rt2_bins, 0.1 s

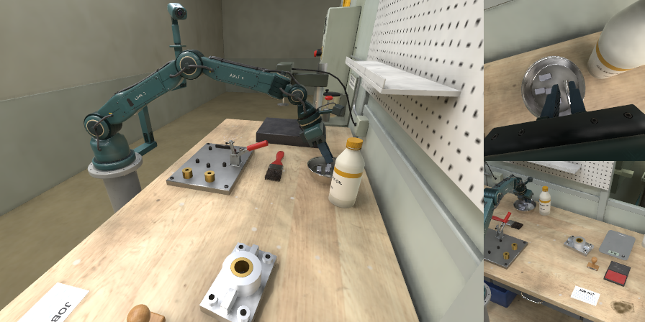R 726 118 89, 52 -1 -86, -2 -100 0, 17. Camera 653 -563 413, -26 85 -47, 96 29 -2

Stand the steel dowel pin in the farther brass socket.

0 127 127 122 128 128 129 215
